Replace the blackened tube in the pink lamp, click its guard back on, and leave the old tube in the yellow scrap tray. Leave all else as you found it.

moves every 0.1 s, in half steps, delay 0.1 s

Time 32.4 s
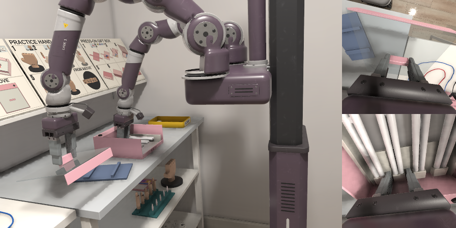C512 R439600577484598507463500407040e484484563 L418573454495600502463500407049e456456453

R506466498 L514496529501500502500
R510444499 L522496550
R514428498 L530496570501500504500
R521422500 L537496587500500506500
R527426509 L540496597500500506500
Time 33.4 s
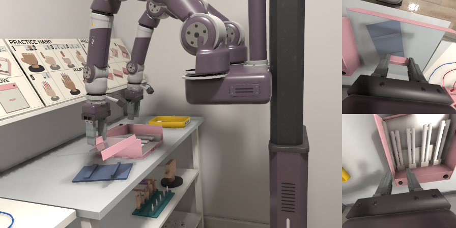C512 R454576588486599505463499407040e494459569 L434573494488599500462495408049e466452480

R574486579498500492500 L540498597502502506500
R574486577498500492500 L540496597502502508500
R571484576500502494500 L540496597505500509500
R565486567500502494500 L540496597504500507500
R553490556498500494500 L541496594502502506500
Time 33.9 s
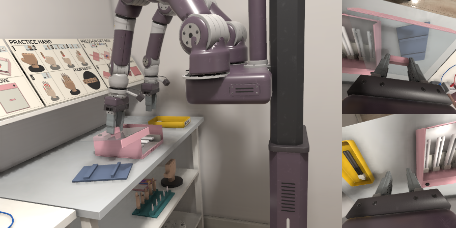C512 R474572609491600503462499407040e506455583 L444572522480598501463493407049e478454496

R538494539 L539496595502502506500
R524496525501500498500 L539496595502500506500
R513496509 L539496593502500506500
L536500592502502506500
R501498498 L527510580
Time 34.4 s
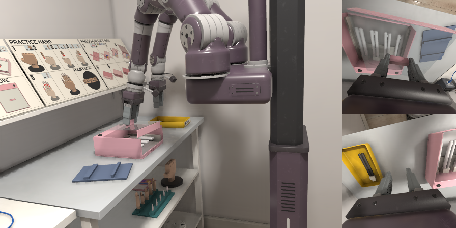C512 R481571618493600502462500407040e511455589 L455572548475597501463491408049e490460510

L517520562503500503500
L507522542
L500520523
L498512509
L499504502
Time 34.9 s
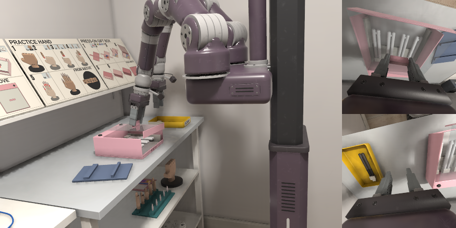C512 R481571618493600503462500407040e511455589 L458578562473596502463491408049e493470518

hold
L501498498
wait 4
R498498494 L500498494
hold
R501496496
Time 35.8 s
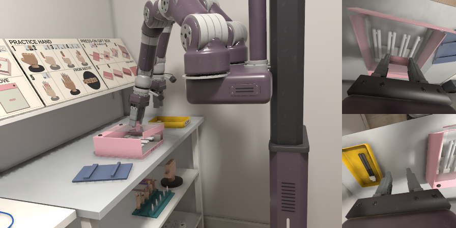C512 R481571617493600503462500407040e511455589 L457578562473596502462491408049e493471518

hold
hold
L500504500
L496510501498500501500
L496516501
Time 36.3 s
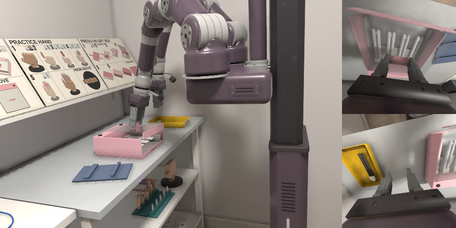C512 R481571617493600503462500407040e511454589 L457579562473596502462491408049e493471518

L499516502
L503514503502500501500
L504510505506500500500
L502512501510500497500
L500516500511500495500
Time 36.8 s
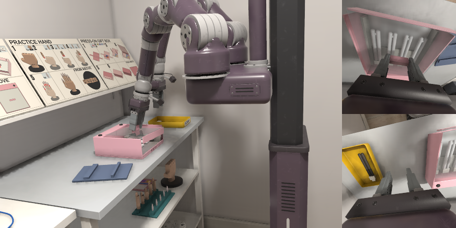C512 R481571617493600503462500407040e511454589 L457583563473596502463492408049e492476520

L498520499507500496500
L494522500506500498500
L490518501
L488516501
L490516501
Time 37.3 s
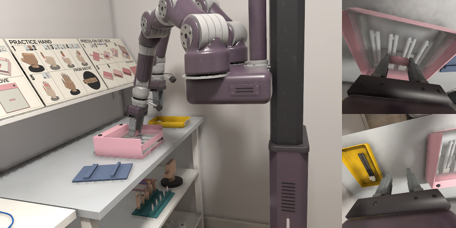C512 R481571617493600503462500407040e511455589 L455589564475596509462499407049e490480519

L492514500
L496514499
R501498498 L499514498
L500514500
L499518498
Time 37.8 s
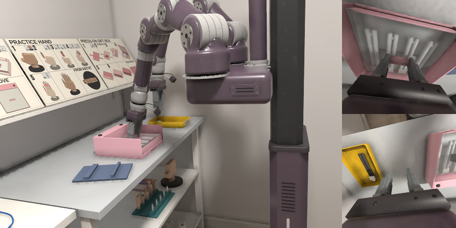C512 R481571617493600503462500407040e511454589 L453594564476597509462499407049e488484520

L499524498
L499524498
L499516498
L501506498
L501504498
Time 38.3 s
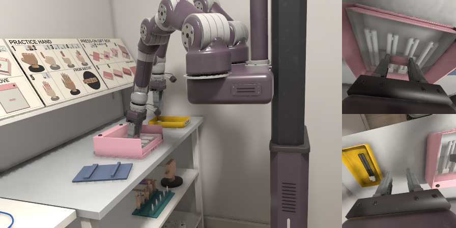C512 R481571617493600503462500407040e511455589 L453594564475596510462500407049e488485520

hold
hold
L501504498498500501517
hold
hold
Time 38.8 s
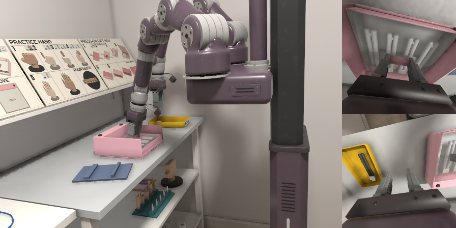C512 R481571617493600503462500407040e511455589 L453594564475596510462500407061e488485520

L501498498
L501492496
L501480496
L503464495499500498500
L506448490499500496500
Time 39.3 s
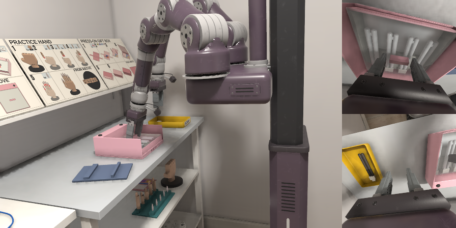C512 R481571617493600503462500407040e511454589 L453593564475596509462499407066e489484519

L511438478498500492500
L521436457494500487500
L527436442493500481500
L530436438492500477500
L527442441492500479500
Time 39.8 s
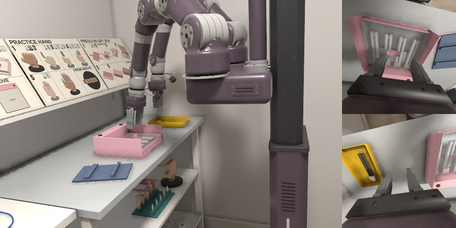C512 R481571617493600503462500407040e511455589 L457577556484599506462500407066e488466514

L525452449493500481500
L520466461492500486500
L513476473495500491500
L508486483496500495500
hold
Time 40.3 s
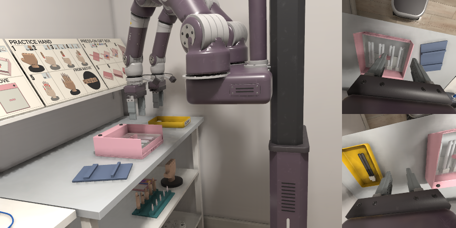C512 R481571617493600503462500407040e511455589 L463566544498600501462500408066e488454507

hold
hold
hold
hold
hold
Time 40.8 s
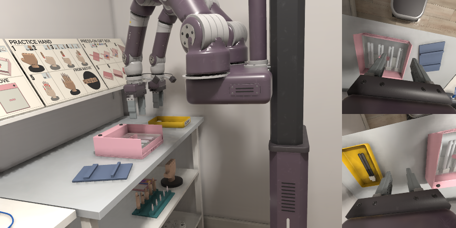C512 R481571617493600503462500407040e511455589 L463565544499600500462499407066e488454507

hold
hold
hold
hold
